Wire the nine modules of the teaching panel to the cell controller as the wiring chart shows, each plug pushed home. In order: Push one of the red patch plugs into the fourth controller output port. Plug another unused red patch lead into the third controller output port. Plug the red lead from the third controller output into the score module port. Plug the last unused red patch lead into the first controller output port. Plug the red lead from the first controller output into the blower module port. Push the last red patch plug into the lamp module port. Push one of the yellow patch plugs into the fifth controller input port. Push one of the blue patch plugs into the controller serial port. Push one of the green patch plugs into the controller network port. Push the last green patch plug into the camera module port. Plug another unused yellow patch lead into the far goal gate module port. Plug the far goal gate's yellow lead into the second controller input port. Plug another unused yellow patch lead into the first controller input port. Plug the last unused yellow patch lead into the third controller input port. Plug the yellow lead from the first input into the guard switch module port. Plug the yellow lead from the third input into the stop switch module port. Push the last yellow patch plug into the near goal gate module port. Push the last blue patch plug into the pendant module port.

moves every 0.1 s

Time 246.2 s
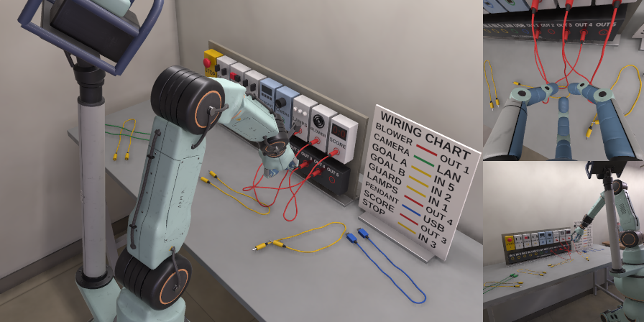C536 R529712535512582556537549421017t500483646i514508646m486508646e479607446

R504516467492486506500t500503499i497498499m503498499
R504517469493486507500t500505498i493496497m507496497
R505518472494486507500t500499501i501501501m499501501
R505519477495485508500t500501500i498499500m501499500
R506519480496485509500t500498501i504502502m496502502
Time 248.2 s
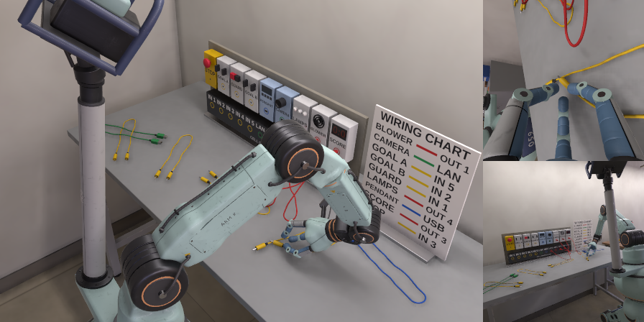C536 R535749502431561540553579469016t500483647i514508646m486508646e528643457

R499500500
hold
hold
hold
R491502504503499505500
R483505507505499509500
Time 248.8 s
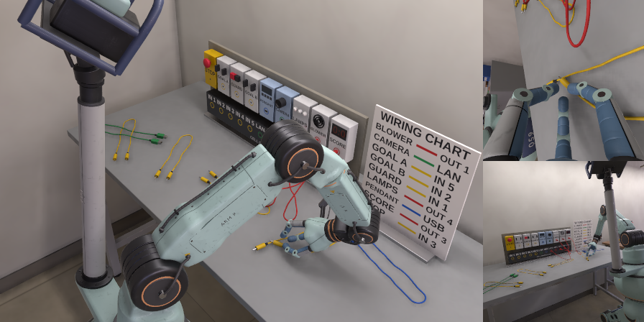C536 R533750502430558540551581471016t500483647i514508646m486508646e528644458

R485508507504499506500
R491509504
R496510502
R499509501
R500508500
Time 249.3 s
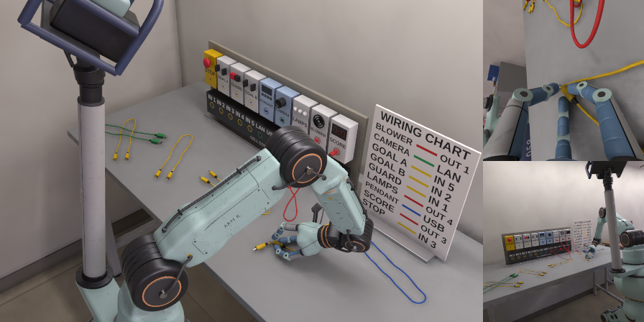C536 R528754504426553542547585474016t500483647i514508646m486508646e530648460

R499507499
hold
Ri500504501m499505502
R499503501i500505501m498506502
Ri500506501m498507502
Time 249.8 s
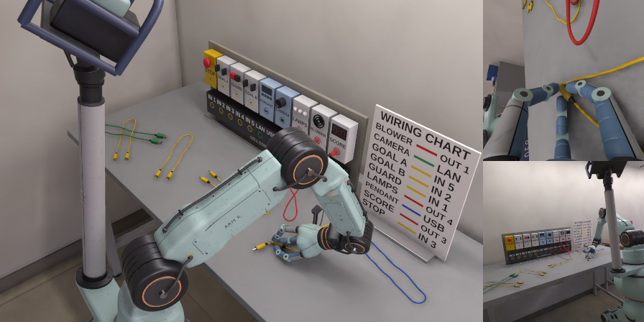C536 R529755504426553542547585474014t500483647i515504646m487504646e531649460

Ri500507502m498508502
Rm498509502
Rt500501500i499506502m499506502
Rt500504498i495502499m504502499
Rt500507497i491499497m508499497
Rt500508496i490498495m510498495
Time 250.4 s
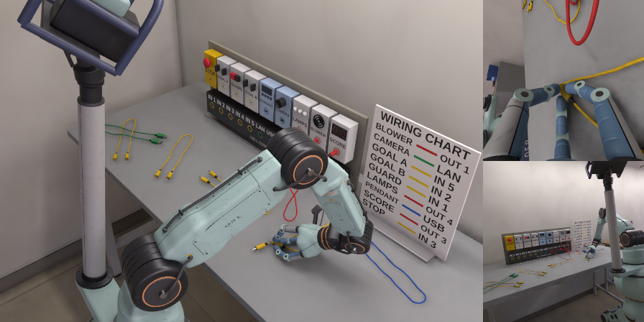C536 R529755504426553542547585474010t500487645i513503646m487503645e531649460

Ri490499496m510498496
hold
R499502500t500503499
Rm509500496
hold
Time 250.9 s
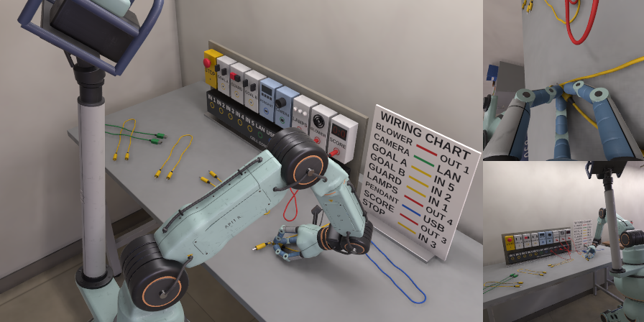C536 R528756504426553542547585474007t500490644i512502645m488502645e531649460

Rm509500496
hold
hold
R499494500
R499485501499501500500
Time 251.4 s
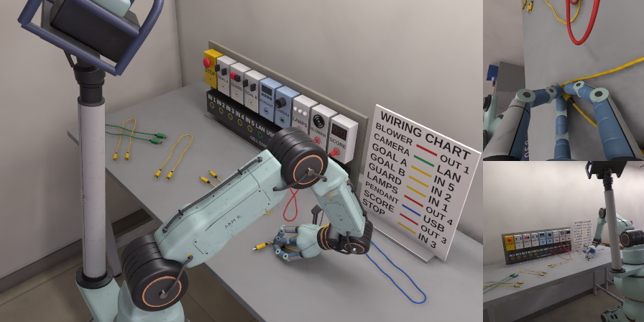C536 R528755504426553542547585474007t500491644i512503645m488503645e530648460

R496476505498503499500i490499495m510499496
R493470510497504497500t500501499
R488471518495507494500
R483476524493510492500t500501500
R479480527493512491500
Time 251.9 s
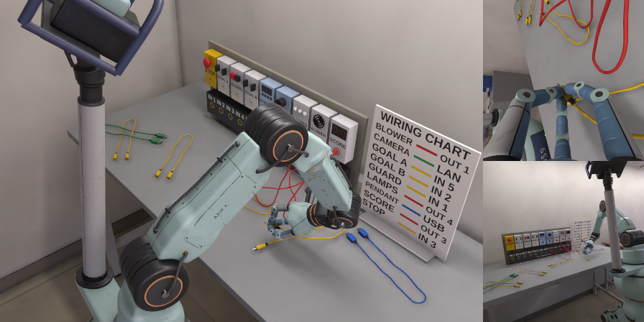C536 R523741512436563545550578462007t500491644i512504645m488503645e517632460

R478481528494513490500
R479481528495513490500
R479480530496514490500m511498495
R479482532498514491500
R479485535498514492500
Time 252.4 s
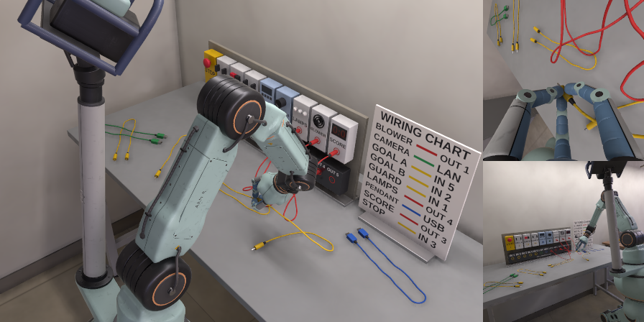C536 R512731529462576552551564443006t500491644i512504645m488503645e496617458

R479490538499514493500
R480494541500515494500
R482497541500515495500m511499495
R483497541500516495500
R483497541501517496500
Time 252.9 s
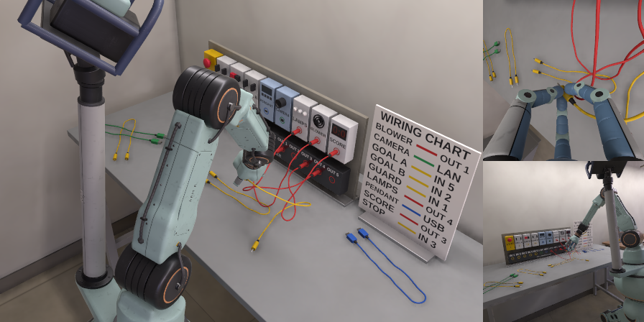C536 R503728550486581557539558428006t500491644i512504645m489504645e486614461

R483497542502517497500
R484498540503516497500
R484498540504517498500
R485497540504518498500
R486496541504518498500
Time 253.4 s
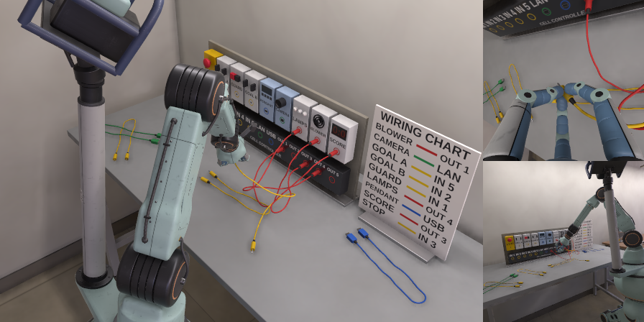C536 R494727572509578562517560422006t500492644i512504645m489504645e479617472

R489497538504517499500
R491500534504516499500t500499500
R495504532505517499500
R497508531505517499500t500501499i492498496m508498496
R500509529505516499500
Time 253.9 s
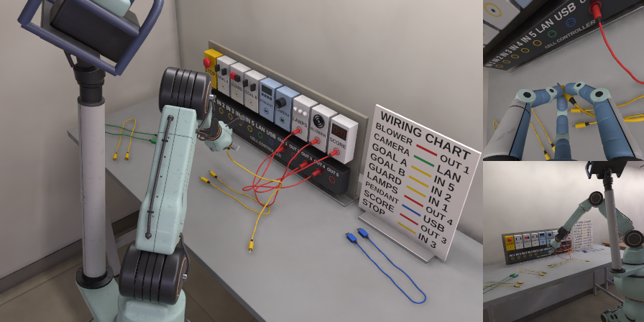C536 R491728590530573562493566425006t500491644i512504645m489504645e473626486

R502510528505516499500
R503509527506516500500
R502509526506516500500i491499496
R502509525507516499500
R501509525507515499500
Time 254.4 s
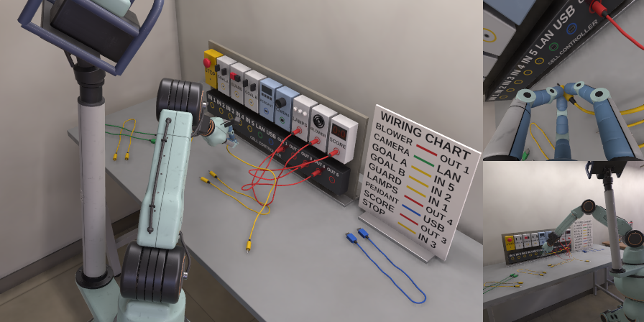C536 R492733605549566557472573438006t500492643i512503645m489503645e467639500

R501509525508515500500
R501509524508515500500
R503508524508514500500
R505507524509513500500
R510506523508511500500
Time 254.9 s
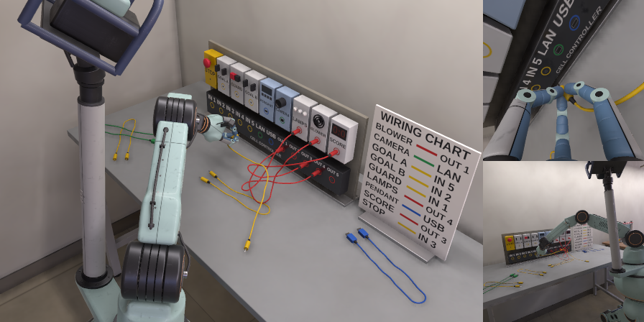C536 R494737618563559550457581459006t500492643i512503645m489503645e462657511

R514504522506508500500
R514502517503504500500
R511501512
R506500506
hold
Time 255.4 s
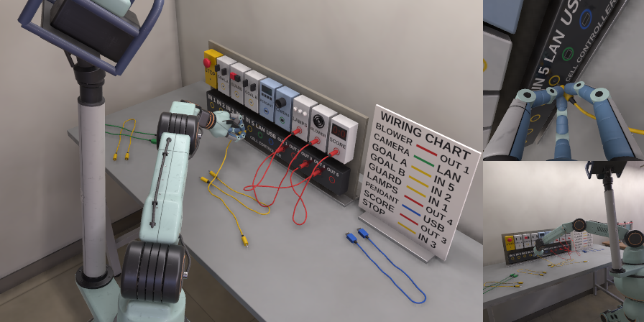C536 R501738626567557548454582467005t500492643i512503645m489503645e462670515

hold
R500500500501500499500
hold
R500500500500500500500
hold
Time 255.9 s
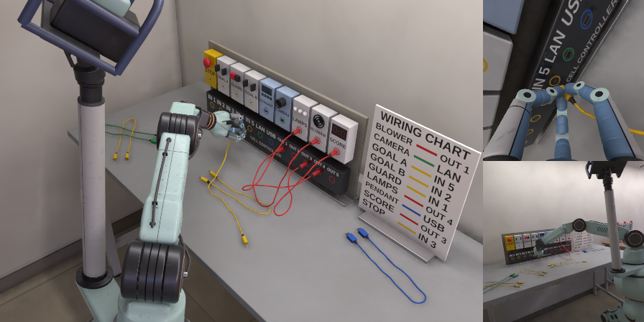C536 R501738626567556548454583467005t500492643i512503645m489503645e462670515

hold
hold
hold
hold
hold
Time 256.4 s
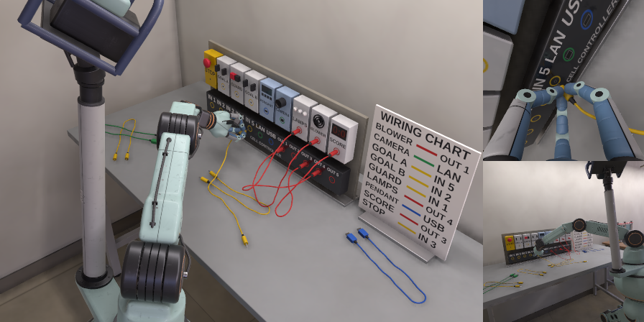C536 R501738626567556548454583467005t500492643i512503645m489503645e462670515

hold
hold
hold
Ri492498496
hold
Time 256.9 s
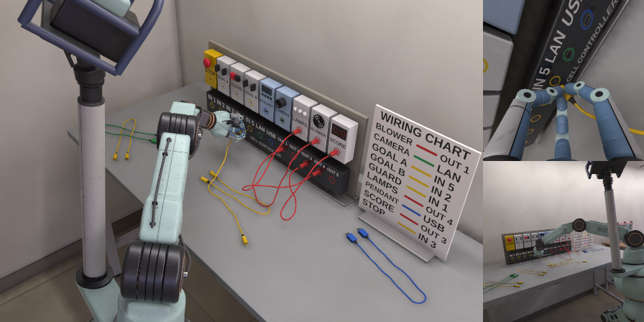C536 R501738626567556548454583467005t500492643i512503645m489503645e462670515

hold
hold
hold
hold
hold
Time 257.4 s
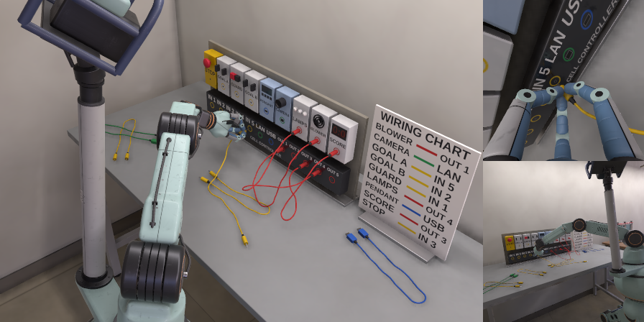C536 R501738626567556548454583467005t500492643i512503645m489503645e462670515

R501499501499500501500
R502498501499499502500
R503497502498499502500
R504497502498500502500
R502499501499500502500i492499497
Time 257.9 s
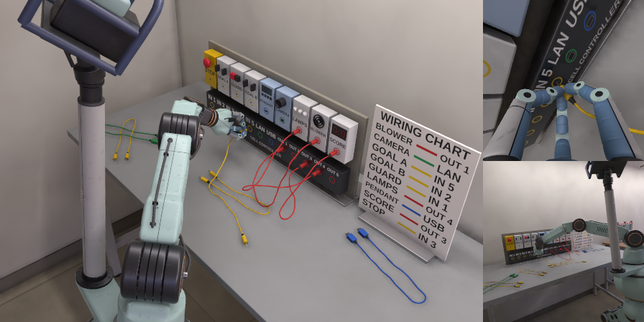C536 R502737627565559547452580465005t500492643i512503645m489503645e463670515

hold
hold
R501500500i491499496
hold
hold
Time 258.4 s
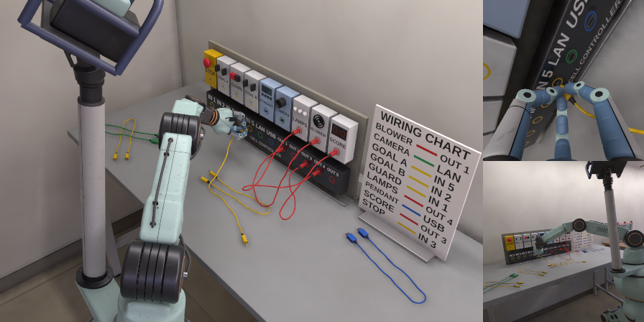C536 R502737627564560547451580465005t500492643i512503645m489503645e463670515

R501502501
R502503503
R502503503
R501502502
R501501502
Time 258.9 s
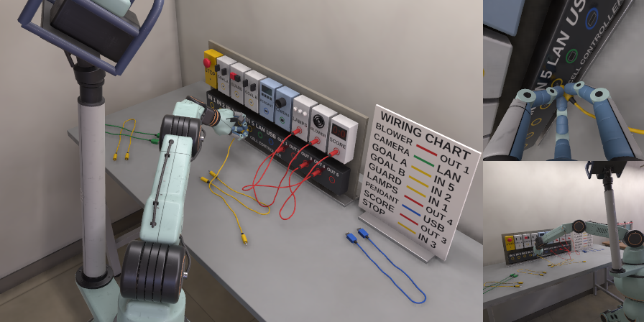C536 R503738628564560547451580465005t500492643i512503645m489503645e463672516

R502500502
hold
hold
Rm509498496
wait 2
R502500502t500502499i490497495m510497495
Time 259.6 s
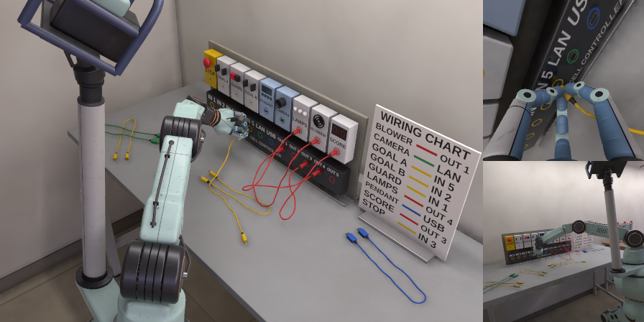C536 R503738628564560547451580465005t500492643i512504645m489503645e464673516

R503500502
R503500502
R503500503
R504500503m511497495
R504500503
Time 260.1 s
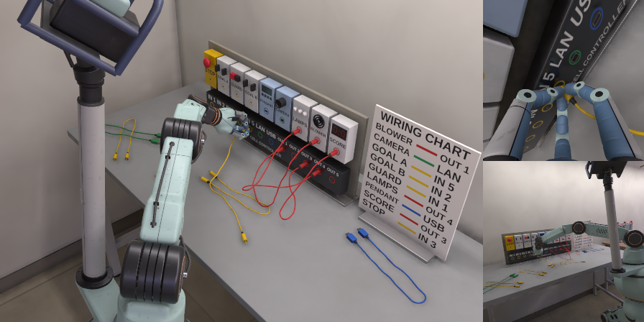C536 R504738629564560547451580465004t500493643i512504645m489504644e464674517

hold
hold
R502501501i489497495
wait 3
R501501501i492498496m508497496
Rt500501500i497499499m503499499
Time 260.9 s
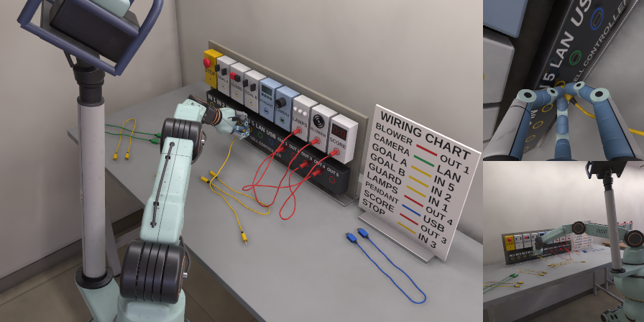C536 R504738629564560547451580465004t500493643i512503645m489504645e464675517

Rt500499500i501501500m499501500
Rt500497500i503502500m497502500
Rt500494500i504503500m496503500
Rt500489502i507506501m492506501
R500500500t500489503i507507502m491507502
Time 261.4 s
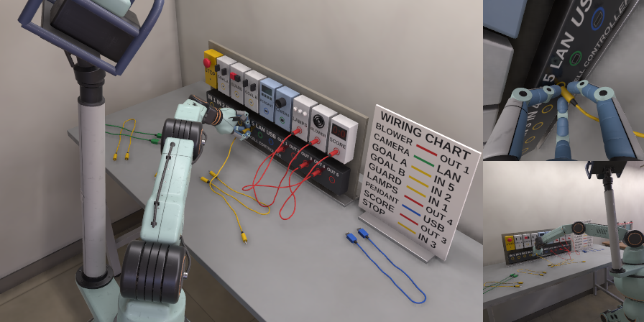C536 R505739629564560547451580465019t500485644i517507645m483508645e464675517

Rt500491503i504505501m495505501
R499500499501500499500t500494502m498502501
R498501498504499495500t500494502i500501500
R496503497506498491500t500494503
R495503496508498490500t500494502
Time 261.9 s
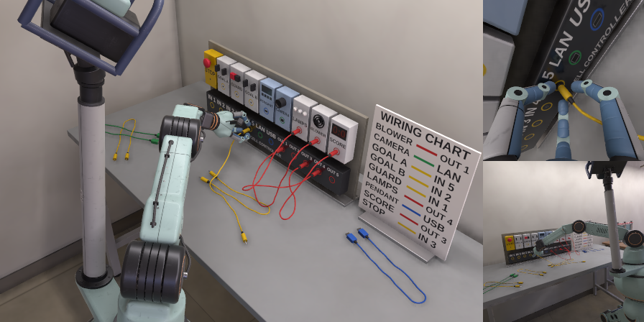C536 R503739628569551552460586469030t500477647i520511646m480511646e463673516

R494504496509498489500t500498501
R495504496509498489500t500501499
R495504495508498489500
R495504495508498489500
R495504496508498490500t500501500
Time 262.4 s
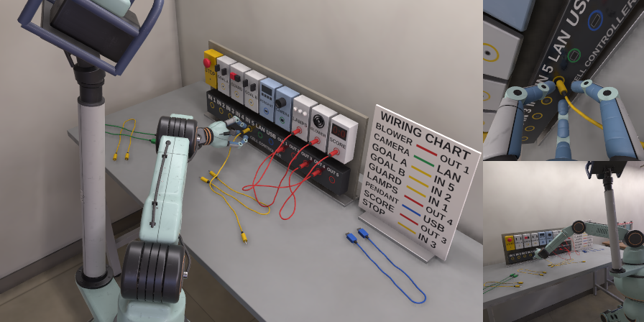C536 R501740626574527561479596483030t500477646i520511646m480511646e461673516

R497503498505499494500
R499501499502500498500
hold
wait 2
R501499501t500505500i497498500m504498500
R502499501
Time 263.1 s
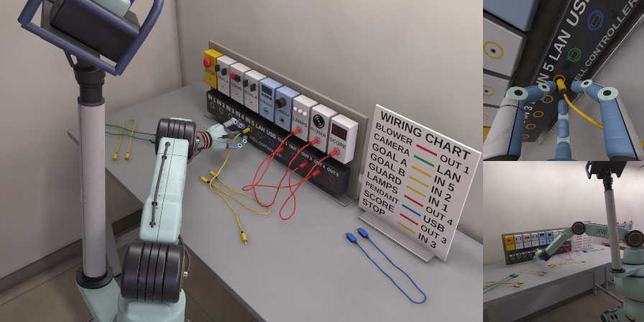C536 R500740626575522563483597486029t500478647i520511646m480511646e460675517

Rt500505500i496498500m504498500
Rt500505500i496498500m504498500
Rt500505500m504498500
Rt500505500i496498500m504498500
Rt500505500i496498500m504498500
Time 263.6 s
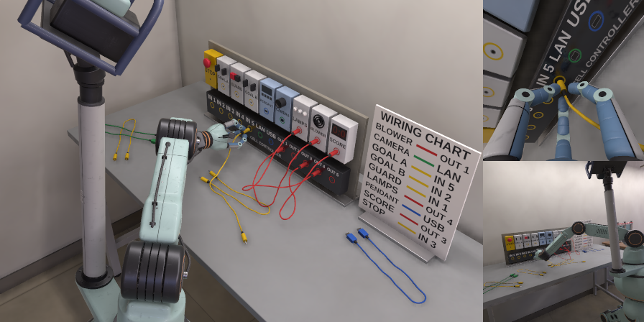C536 R501740626575522563483597486015t500486647i514508646m486508647e461675517

Rt500505500m504498500
Rt500499500i496498500m504498500
Ri496498500m505497500
Ri496498500m505497500
Rt500507497i495497497m506497496
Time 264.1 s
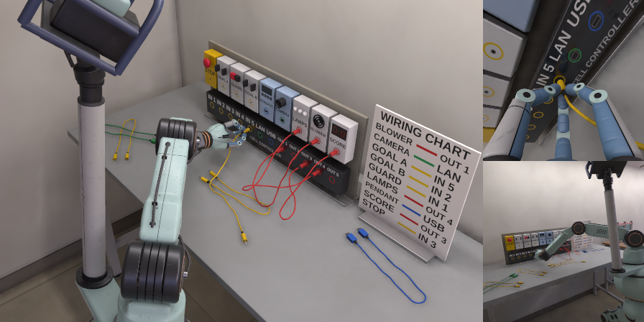C536 R500740626575523563483597486008t500486647i511506647m491505648e461675517

Rt500509497i494497496m507497495
R501499501t500508497
R502500502t500506498i494497496
R503500503t500505498m506496497
R505500504
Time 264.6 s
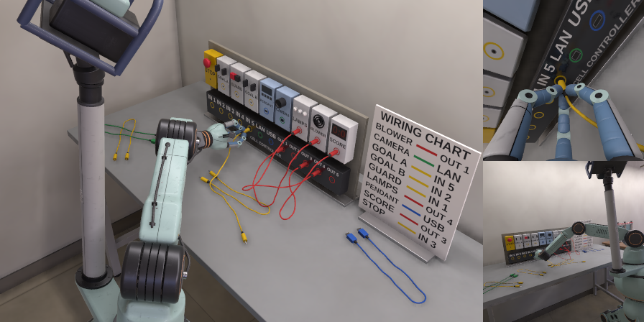C536 R501740626575522563483597486006t500490646i510507646m492506646e461675517

R506501505i493496497
R508501505
R509500506
R510500507i494496497
R511501508
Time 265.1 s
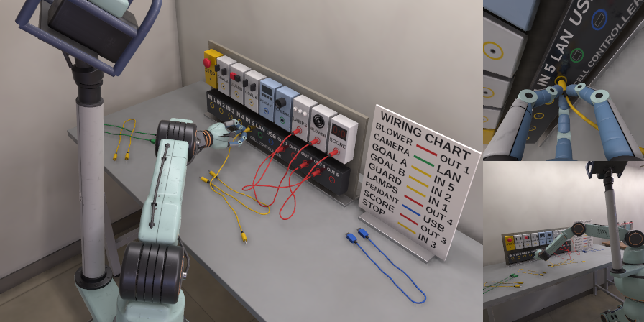C536 R501740627575523563483597486006t500490646i510507646m492506646e461676517

hold
hold
hold
R504501502
R501501498
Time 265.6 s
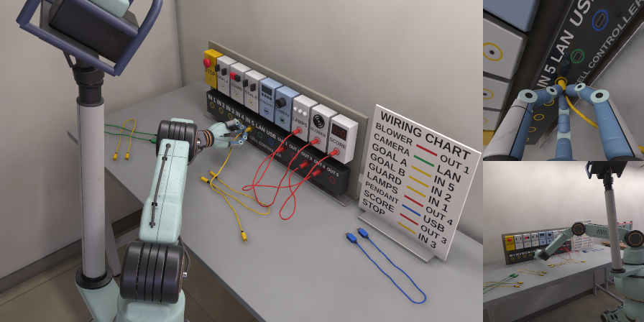C536 R502740627575522563483597486006t500490646i510507645m492506646e461676517

R500501499
hold
R501500500
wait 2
Rt500503499i497498499m503498499
Rt500501500i499500500m501500500
Rt500498500i502501500m498501500
R501500501t500496500i504502500m496502500
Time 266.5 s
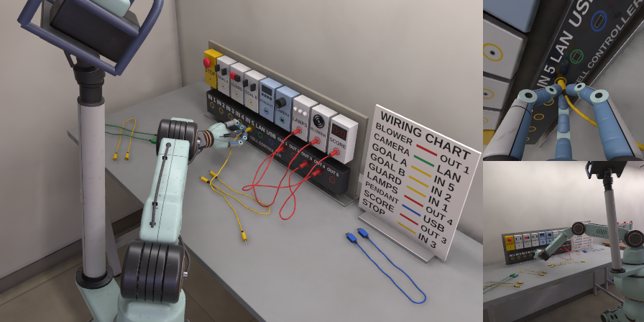C536 R502740627575522563483597486008t500488647i511507646m490506646e461676517

Rt500488500i510505500m490506500
Rt500488499i511506500m488507500
Rt500492499i506503500m491505500
Rm496502500
R499499499
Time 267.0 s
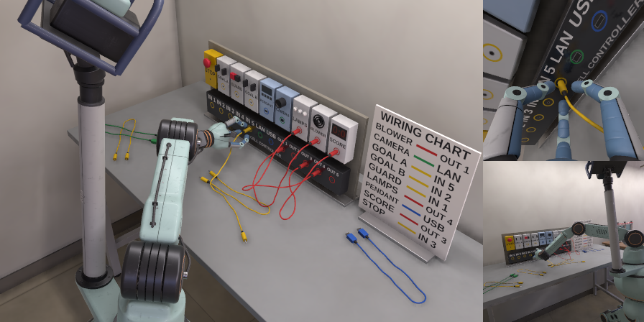C536 R502740627575522563483597486031t500476646i520512646m480512646e461676517

R497494497499499500500t500501500
R495487494
R492479489496497500500
R491475485493494501500t500499500
R492477483490492502500t500503499i496498498m505497498
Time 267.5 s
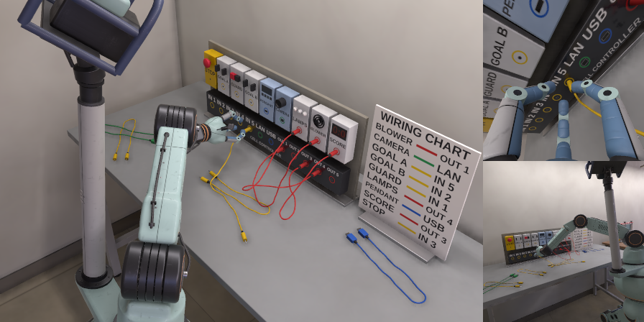C536 R498731622570528566483596477030t500477646i520511646m480512646e461663513

R493481482488490502500t500499500i501501500m499500500
R494484481488489502500t500502500i497498499m503498499
R494486480488488502500t500498501i503501501m498501501
R495486479488488503500t500502499i498499499m503498499
R495487478489487503500t500505498i494496498m507496497
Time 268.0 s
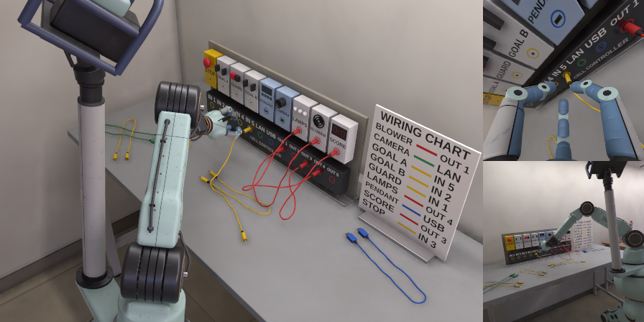C536 R494723611553545572488588454027t500478646i518511645m482510646e466641501

R495486477490486503500t500507497i491495496m509495496
R497485475490487503500t500499502i501501502m498501502
R502484471490487502500t500498501i502501501m499501501
R507485467491488502500t500496502i506503503m494504503
R513487463492490502500
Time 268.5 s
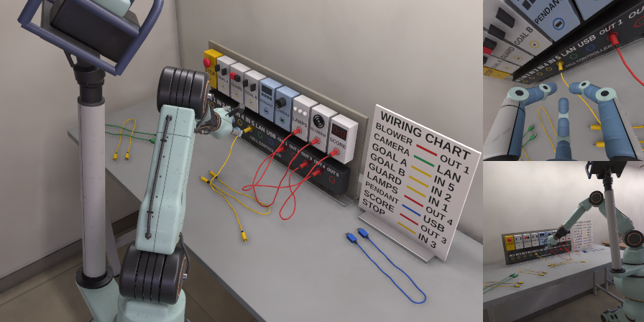C536 R494715595534559573498578438023t500479646i517509645m484510645e472624484

R517489462493493502500i501501501m499501501
R519490463494495502500i501501501m499500501
R521490462494495502500
R521491463495496501500
R520491463496496501500
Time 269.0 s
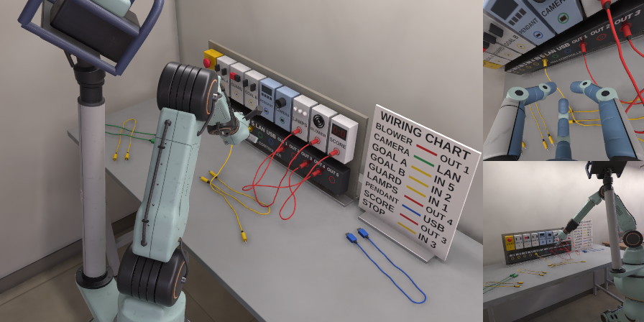C536 R504709574525567570503572430026t500479646i518511647m482510647e477613466

R520492463496497502500
R519493463496497502500i499500500m501500500
R515496470497498501500t500503499i495497498m505497498
R512497479498499500500t500499501i499500500m501500500
R510498483498499500500t500503499i496498498m504498498
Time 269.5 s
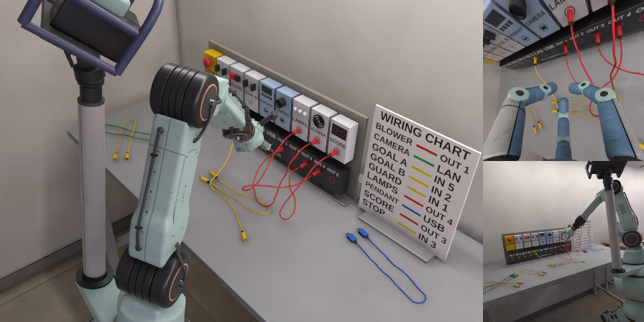C536 R512705558520570568505569428022t500479646i516509646m484509646e477608452

R509498483t500500501i502501501m498501501
R510498481498499501500
R517497475497499501500
R524498469497499501500
R529502467497499501500
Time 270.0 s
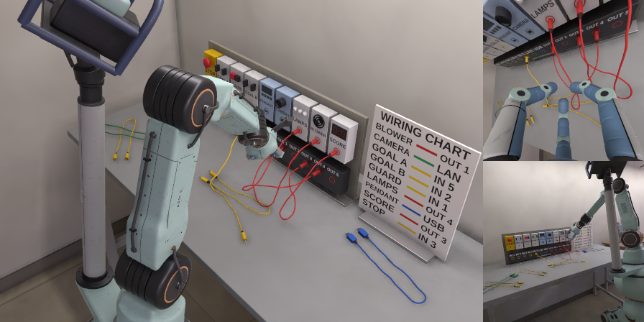C536 R521704545518573566505566425024t500480647i517510647m483510647e476606444

R532506469497499502500
R533509472496499502500
R533509475497500502500
R534509476497500502500
R533509476497499503500
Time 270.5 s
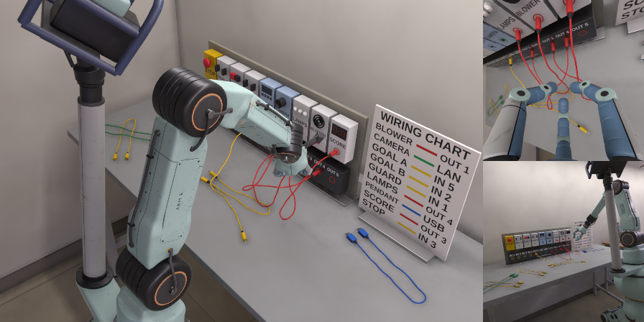C536 R539708530513577562504562422024t500480647i518510647m483510647e480606444

R532509476498499503500
R533509475499499502500i499500500
R533509474499499502500
R534510474499499503500
R534512474500497503500
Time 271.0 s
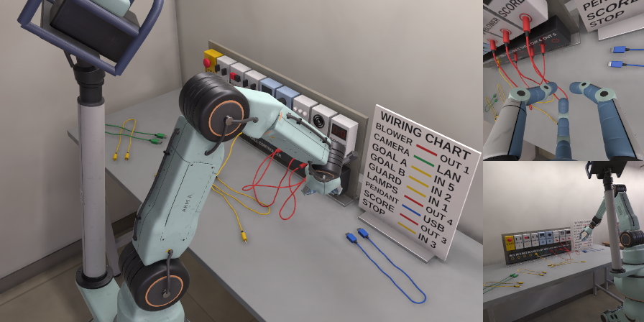C536 R557714516507579561502561421024t500480647i517510647m483510647e491610446

R533514476501495503500
R532519481502492505500
R530524486504489506500
R527527490505488505500
R524527493506487504500
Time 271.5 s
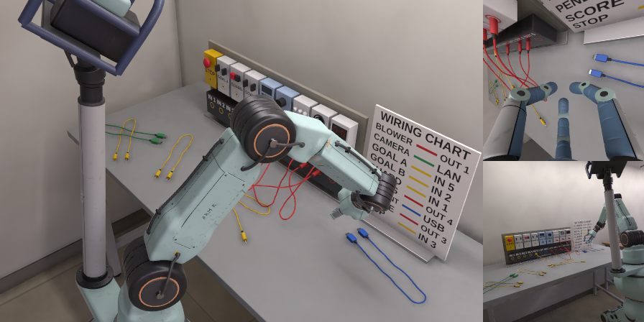C536 R573726507488575566511567426023t500480647i517510647m483510647e512623447

R521527495507486504500
R520526495508486503500
R521528494509486502500
R519529495509488501500
R514530497507491501500
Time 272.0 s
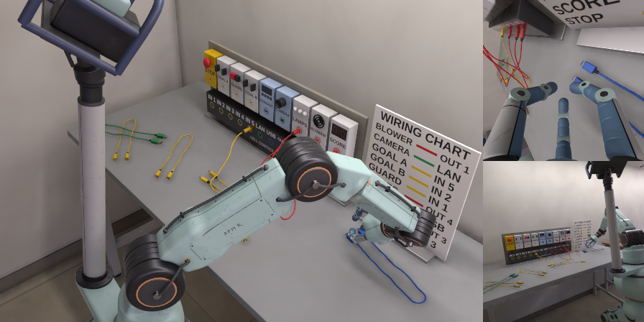C536 R583741505467563570525577442023t500480647i517510647m483510647e534646447

R508527499504494500500
R504521499502497499500
R501514499
R500507500
R500502500
